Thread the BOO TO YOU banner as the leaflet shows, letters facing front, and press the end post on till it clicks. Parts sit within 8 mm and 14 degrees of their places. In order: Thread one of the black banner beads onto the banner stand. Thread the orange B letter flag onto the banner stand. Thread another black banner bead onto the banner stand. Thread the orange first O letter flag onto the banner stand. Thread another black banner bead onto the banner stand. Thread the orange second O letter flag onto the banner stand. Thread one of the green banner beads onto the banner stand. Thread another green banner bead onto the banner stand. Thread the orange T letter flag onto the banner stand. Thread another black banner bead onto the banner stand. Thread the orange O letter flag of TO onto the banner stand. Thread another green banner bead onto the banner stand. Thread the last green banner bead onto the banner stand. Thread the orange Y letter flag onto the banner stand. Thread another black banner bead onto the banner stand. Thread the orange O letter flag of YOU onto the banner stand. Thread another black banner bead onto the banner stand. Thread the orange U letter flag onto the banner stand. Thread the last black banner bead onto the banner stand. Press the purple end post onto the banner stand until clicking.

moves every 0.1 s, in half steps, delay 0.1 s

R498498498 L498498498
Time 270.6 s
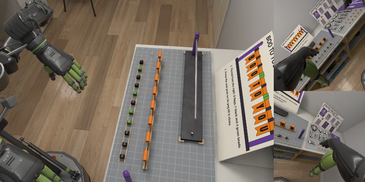C554 R430644292500600500589500454096t515488623i521606624m504606625r487607622l472604602e372604235 L430647369500600500411500546096t515512623i521394624m504394625r487393622l472396602e392630448

B504502504
B512509515
R502500500 B524517529
B534525541
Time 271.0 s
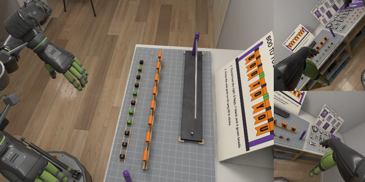C554 R434644295501600500590500456096t515488623i521606624m504606625r487607622l472604602e376604236 L431646372500600500410501543096t515512623i521394624m504394625r487393622l472396602e392630449

B542531550
B546534555
B546535556
B543533552
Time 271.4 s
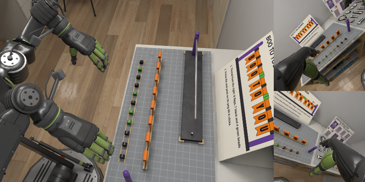C554 R463645316499600500596500471096t515488623i521606624m504606625r487607622l472604602e411604248 L449647392500600500404500529096t515512623i521394624m504394625r487393622l472396602e395630461

B537528546
B529521536
B518513522
L492494492
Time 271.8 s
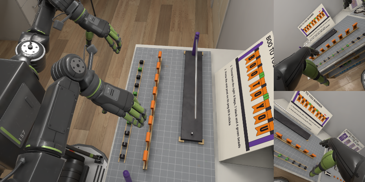C554 R482645338500600500599500484096t515488623i521606624m504606625r487607622l472604602e442604264 L458647411500600499401500516096t515512623i521394624m504394625r487393622l472396602e396630473

hold
hold
hold
hold
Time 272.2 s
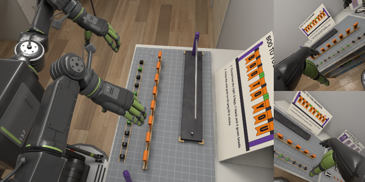C554 R481644337500600500599500484096t515488623i521606624m504606625r487607622l472604602e444604265 L456646410500600500401500516096t515512623i521394624m504394625r487393622l472396602e397630474

hold
hold
hold
hold
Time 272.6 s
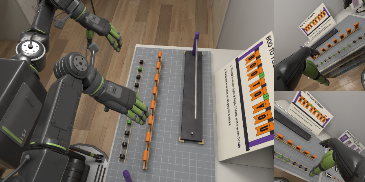C554 R482645338500600500599500484096t515488623i521606624m504606625r487607622l472604602e445604266 L458647411500600499401500516096t515512623i521394624m504394625r487393622l472396602e396630474

hold
hold
Li499500500m500508500r500503501
Li497500500m500530494r500525500l501510505
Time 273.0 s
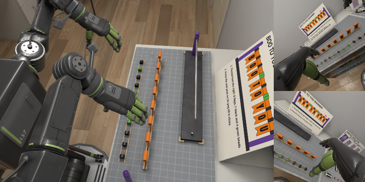C554 R482644338500600500599500484096t515488623i521606624m504606625r487607622l472604602e445604266 L458647411500600500401500516096t515512623i521394624m504394625r487393622l472396602e396630474

Li495500500m501552474r501555484l504540505
Li495500500m502550454r502558458l507562483
Lm502528458r502535448l506550456
Lm501508477r501511464l503522457
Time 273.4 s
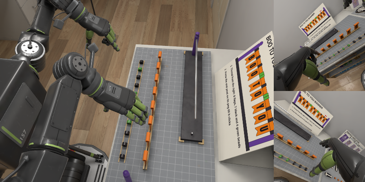C554 R482644338500600500599500484096t515488623i521606624m504606625r487607622l472604602e445604266 L458647411500600499401500516073t515512623i516395624m505453588r489456591l478452596e396630474

Lm500501493l500501478
Lr501500496l500499494
Lm500500499l501500498
Lr500500499l501500498
hold
Ll500500498
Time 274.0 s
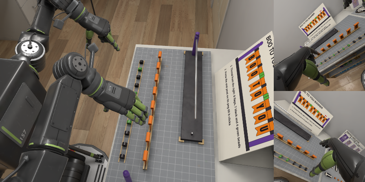C554 R482644338500600500599500484096t515488623i521606624m504606625r487607622l472604602e445604266 L458647411500600499401500516072t515512623i515395624m506456574r490460566l479461561e396630474

hold
Ll500500499
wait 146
Rt500501500i500499500m500499500r500499500l500499500 Lt500499501i500502501
R498498498502500500500t500511501i500488501m500488500r500488500l500491505 Lt500488502i500517502
R498500500504502502500t500512501i500486501l500492504 L500498498t500488501
R498502502506504504500t500514501i500487500m500488500r500489500 L502498496t500487501i500512500
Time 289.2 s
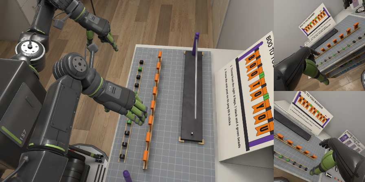C554 R482644338500600501599501484088t515495624i521597625m504599625r488599622l472599605e445604266 L458647411500600499401500516061t515507624i515406626m506456574r490460566l479461560e396630474

R498502504510506506500t500513500i500488500m500488500r500488500l501489503 L504500496i500509499
R498504508514506511500t500512500i500488500m500488500r500488500l500487502 L506500496i500511500
R498506510516508513500t500512500i500488500m500488500r500489500l500488501 L506502496t500497498i500512500
R500506512519512515500t500511500i500488500m500488500r500488500 L508502496t500493499i500512500
